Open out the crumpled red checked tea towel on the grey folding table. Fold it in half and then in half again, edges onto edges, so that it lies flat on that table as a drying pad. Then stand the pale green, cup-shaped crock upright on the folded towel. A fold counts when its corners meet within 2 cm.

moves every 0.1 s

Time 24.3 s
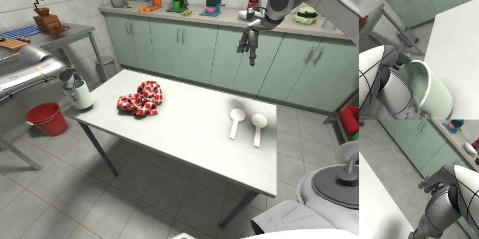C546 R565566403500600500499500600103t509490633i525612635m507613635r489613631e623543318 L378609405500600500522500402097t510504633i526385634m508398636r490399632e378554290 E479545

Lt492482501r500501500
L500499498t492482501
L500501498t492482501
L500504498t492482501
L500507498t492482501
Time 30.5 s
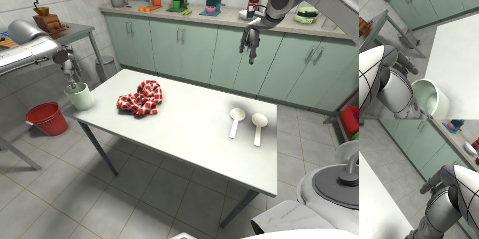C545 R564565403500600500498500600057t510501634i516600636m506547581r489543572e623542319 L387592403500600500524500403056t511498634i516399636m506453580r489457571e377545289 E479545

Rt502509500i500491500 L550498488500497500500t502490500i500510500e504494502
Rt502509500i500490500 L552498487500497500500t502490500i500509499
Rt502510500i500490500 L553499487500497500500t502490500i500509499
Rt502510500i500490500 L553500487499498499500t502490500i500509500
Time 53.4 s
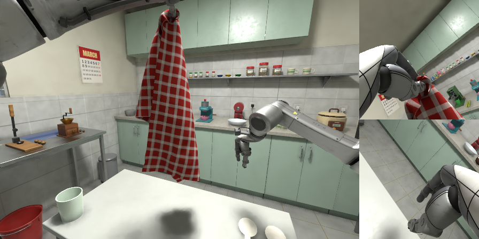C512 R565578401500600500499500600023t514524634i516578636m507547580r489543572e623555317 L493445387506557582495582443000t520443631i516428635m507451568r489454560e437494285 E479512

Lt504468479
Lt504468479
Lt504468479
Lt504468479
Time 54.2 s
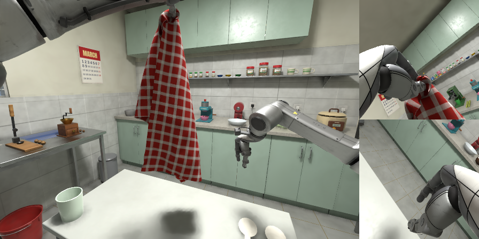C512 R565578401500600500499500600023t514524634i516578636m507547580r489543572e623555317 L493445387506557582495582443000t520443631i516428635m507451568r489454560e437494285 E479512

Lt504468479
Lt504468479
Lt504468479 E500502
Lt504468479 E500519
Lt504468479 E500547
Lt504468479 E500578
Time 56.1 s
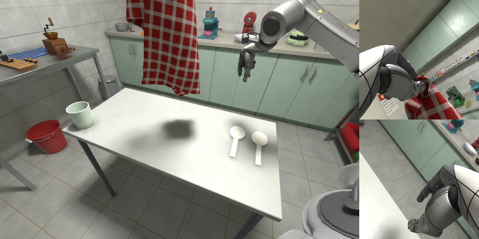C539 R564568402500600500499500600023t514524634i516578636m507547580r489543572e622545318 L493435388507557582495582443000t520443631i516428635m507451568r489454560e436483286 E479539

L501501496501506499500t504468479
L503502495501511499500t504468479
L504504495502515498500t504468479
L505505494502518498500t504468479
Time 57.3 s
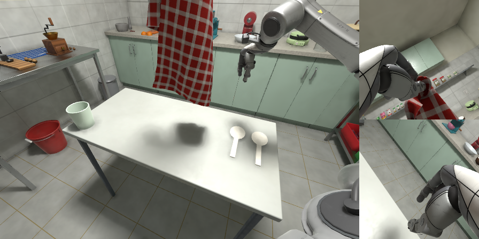C539 R564568402500600500499500600023t514524634i516578636m507547580r489543572e623545318 L504441384563548561466588465000t520443631i516428635m507451568r489454560e419496293 E479539

L507505495502519497500t504468479
L508505495502520498500t504468479
L508505495502519499500t504468479
L507505495503518498500t504468479
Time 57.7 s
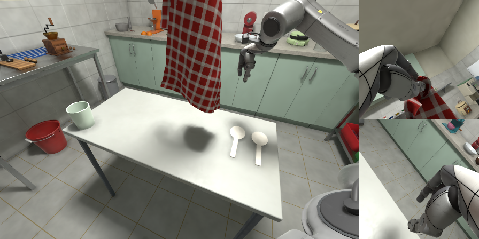C539 R564568402500600500499500600023t514524634i516578636m507547580r489543572e623545318 L508443382579545542461590478000t520443631i516428635m507451568r489454560e427501298 E479539

L506504495502516498500t504468479
L504503496502513499500t504468479
L504503495501509500500t504468479
Lt504468479
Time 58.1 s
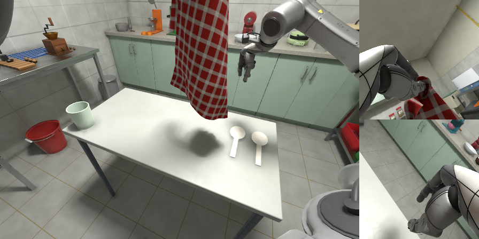C539 R564568402500600500499500600023t514524634i516578636m507547580r489543572e622545318 L510445381586542529460591486000t520443631i516427635m507451568r489454560e439498297 E479539

L500501495500501500500t504468479
Lt504468479
Lt504468479
Lt504468479
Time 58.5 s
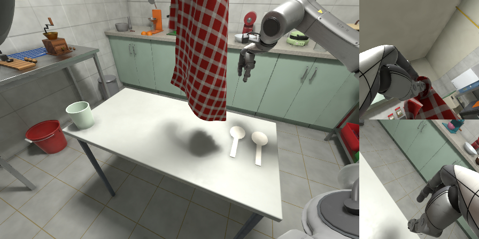C539 R564568402500600500499500600023t514524634i516578636m507547580r489543572e623545318 L510445381586542529460591486000t520443631i516427635m507451568r489454560e440498297 E479539

Lt504468479
L498500495t504468479
Lt504468479
Lt504468479
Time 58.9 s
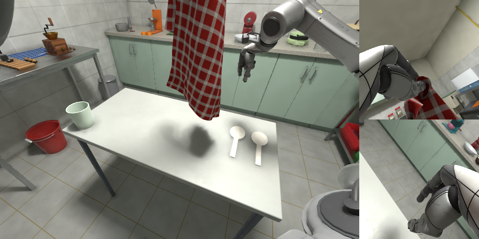C539 R564568402500600500499500600023t514524634i516578636m507547580r489543572e623545318 L510445381586542529460591486000t520443631i516427635m507451568r489454560e439499297 E479539

L499500495t504468479
Lt504468479
Lt504468479
Lt504468479
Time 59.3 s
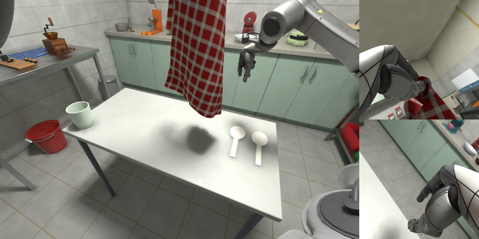C539 R564568402500600500499500600023t514524634i516578636m507547580r489543572e623545318 L510445381586542529460591486000t520443631i516427635m507451568r489454560e438499298 E479539

Lt504468479
Lt504468479
Lt504468479
Lt504468479
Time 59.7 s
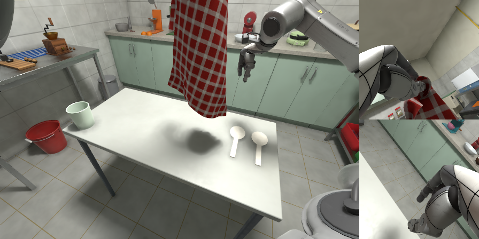C539 R564568402500600500499500600023t514524634i516578636m507547580r489543572e623545318 L510445381586542529460591486000t520443631i516427635m507451568r489454560e438499298 E479539

Lt504468479
Lt504468479
Lt504468479
Lt504468479
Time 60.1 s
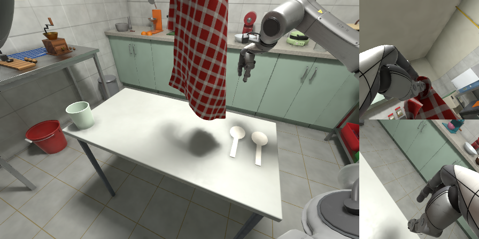C539 R564568402500600500499500600023t514524634i516578636m507547580r489543572e623545318 L510445381586542529460591486000t520443631i516427635m507451568r489454560e438499298 E479539

Lt504468479
Lt504468479
Lt504468479
Lt504468479
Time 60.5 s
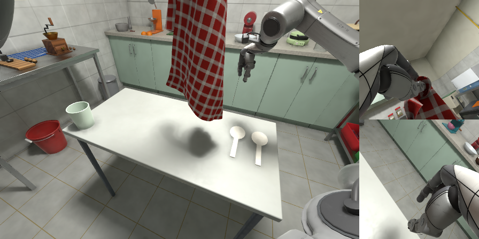C539 R564568402500600500499500600023t514524634i516578636m507547580r489543572e623545318 L510445381586542529460591486000t520443631i516427635m507451568r489454560e438499298 E479539

Lt504468479
Lt504468479
Lt504468479
Lt504468479
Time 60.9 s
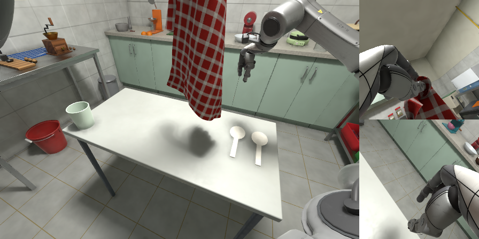C539 R564568402500600500499500600023t514524634i516578636m507547580r489543572e623545318 L510445381586542529460591486000t520443631i516427635m507451568r489454560e438499298 E479539

Lt504468479
Lt504468479
Lt504468479
Lt504468479
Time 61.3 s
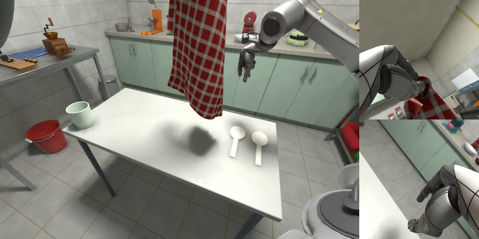C539 R564568402500600500499500600023t514524634i516578636m507547580r489543572e623545318 L510445381586542529460591486000t520443631i516427635m507451568r489454560e438499298 E479539

Lt504468479
Lt504468479
Lt504468479
Lt504468479
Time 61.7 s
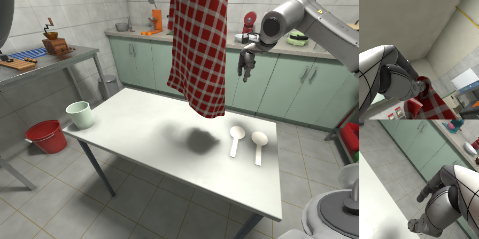C539 R564568402500600500499500600023t514524634i516578636m507547580r489543572e623545318 L510445381586542529460591486000t520443631i516427635m507451568r489454560e438499298 E479539

Lt504468479
L496502495t504468479
L490507494t504468479
L482515492t504468479
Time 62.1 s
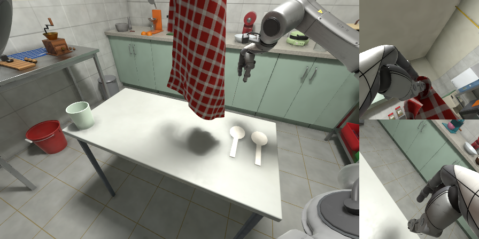C539 R564568402500600500499500600023t514524634i516578636m507547580r489543572e622545318 L508447380586542529460591486000t520443631i516427635m507451568r489454560e434502299 E479539

L474524489t504468479e453536511
L468531486t504468479e448540507
L465536484t504468479e450542504
L465537484t504468479e455541500
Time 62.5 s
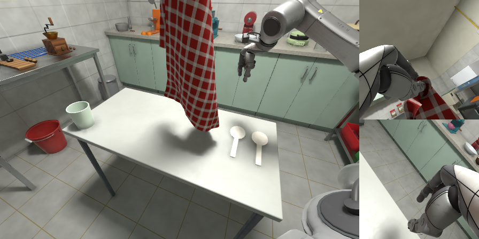C539 R564568402500600500499500600023t514524634i516578636m507547580r489543572e623545318 L495460375586542530460591486000t520443631i516428635m507451568r489454560e412519302 E479539

L465537485t504468479e458539496
L464537485t504468479
L463537485t504468479
L462537485500501501500t504468479
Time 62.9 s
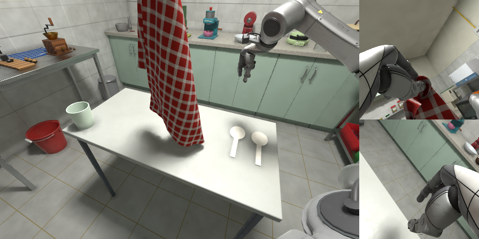C539 R564568402500600500499500600023t514524634i516578636m507547580r489543572e623545318 L480477370586542530460591486000t520443631i516428635m507451568r489454560e394536299 E479539

L463536486500501502500t504468479
L463536487499501503500t504468479e473529485
L464536487498501506500t504468479e474521483
L464536487497501508500t504468479
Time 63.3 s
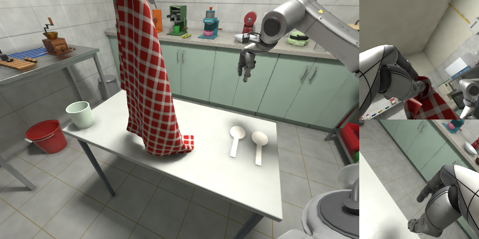C539 R564568402500600500499500600023t514524634i516578636m507547580r489543572e623544318 L465493365583548529455588485000t520443631i516427635m507451568r489454560e381547292 E479539

L465536488496501510500t504468479
L465536488496500511500t504468479
L465536488496500512500t504468479
L465536488496500512500t504468479e480506480
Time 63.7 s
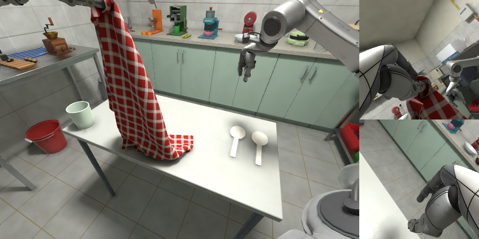C539 R565567402500600500499500600023t514524634i516578636m507547580r489543572e623545318 L451509361575561527442579480000t520443631i516427635m507451568r489454560e372553284 E479539

L465536489496500512500t504468479
L465536489496500511500t504468479
L465537489495500511500t504468479
L465537489495500512500t504468479
